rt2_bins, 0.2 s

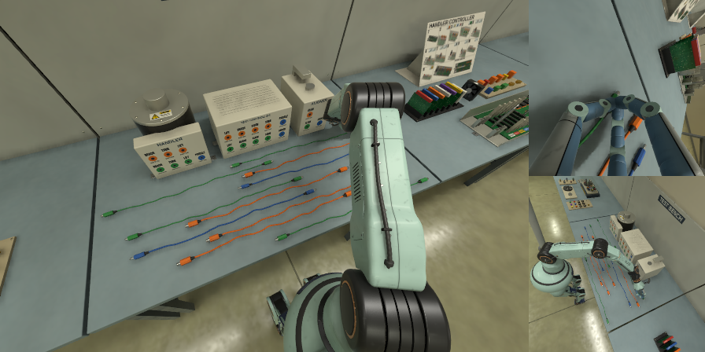R 566 -493 26, 14 -77 -62, -80 -46 39, 0, tips 0 -8 145, 6 0 145, -3 3 146. Base. Head -22 55. Camera 39 183 669, 53 -22 -82, -38 -93 0

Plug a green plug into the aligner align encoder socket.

0 128 128 128 128 128 128 231 128 110 136 150 140 140 104 141 141 128 128 128 128 128
